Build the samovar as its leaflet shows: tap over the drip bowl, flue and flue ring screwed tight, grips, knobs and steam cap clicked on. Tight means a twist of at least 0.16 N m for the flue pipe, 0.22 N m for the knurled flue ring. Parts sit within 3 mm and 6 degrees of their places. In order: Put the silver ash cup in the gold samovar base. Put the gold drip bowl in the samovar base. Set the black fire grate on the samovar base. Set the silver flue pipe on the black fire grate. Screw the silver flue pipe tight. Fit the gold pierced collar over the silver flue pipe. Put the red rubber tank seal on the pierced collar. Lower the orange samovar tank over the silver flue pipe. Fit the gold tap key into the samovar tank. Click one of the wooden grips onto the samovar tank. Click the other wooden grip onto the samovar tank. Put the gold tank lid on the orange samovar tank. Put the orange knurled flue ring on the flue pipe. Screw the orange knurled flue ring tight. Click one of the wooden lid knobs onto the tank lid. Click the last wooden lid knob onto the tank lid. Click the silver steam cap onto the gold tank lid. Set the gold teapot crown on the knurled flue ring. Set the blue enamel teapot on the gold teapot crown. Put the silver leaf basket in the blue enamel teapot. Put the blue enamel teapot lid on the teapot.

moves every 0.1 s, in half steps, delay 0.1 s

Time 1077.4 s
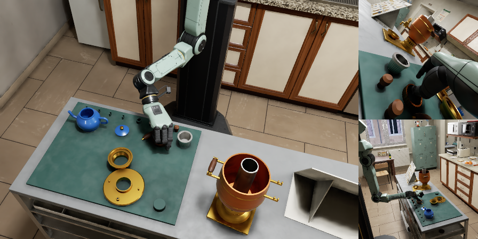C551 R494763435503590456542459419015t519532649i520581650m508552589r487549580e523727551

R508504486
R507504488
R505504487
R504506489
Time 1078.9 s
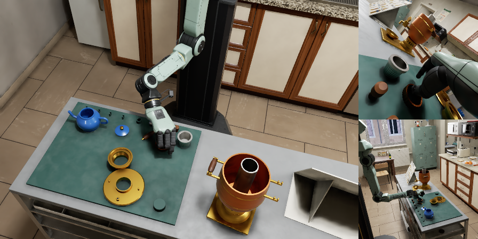C551 R496763430503590456542459419015t520533649i520581650m508552589r487549580e522727549

R494474511499498502500
R485476516502496507500t499501499
R478482519505494515500
R477490521507492520500t499502500
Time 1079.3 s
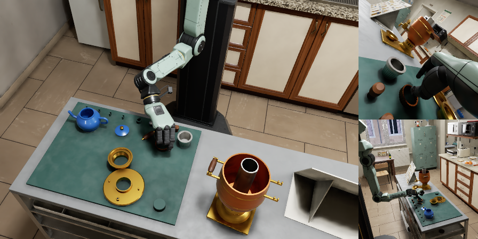C551 R494759432502590456544460420018t521530649i520581650m508552589r487549580e522727549

R476496523509492521500
R476498525509492521500
R475496527509492522500
R474496529509492522500
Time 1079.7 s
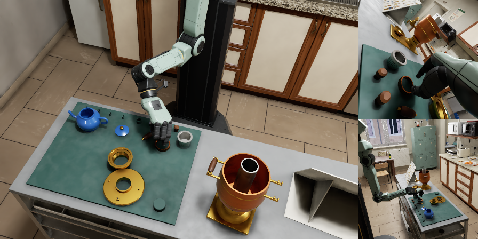C551 R488757439488592462555474421016t520532649i520581650m508552589r487549580e521727549

R474500529510492523500
R475500527510492523500
R476500525509492521500
R478506524507492515500
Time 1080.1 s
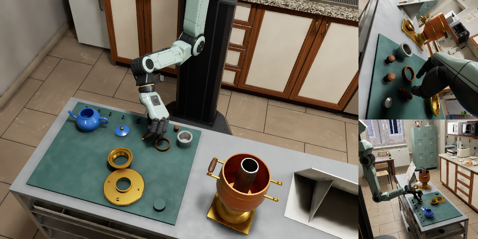C551 R482756444476591466563488423016t520532649i520581650m508552589r487549580e522727549

R481516521506494513500
R486524514
R493526508
R499524504
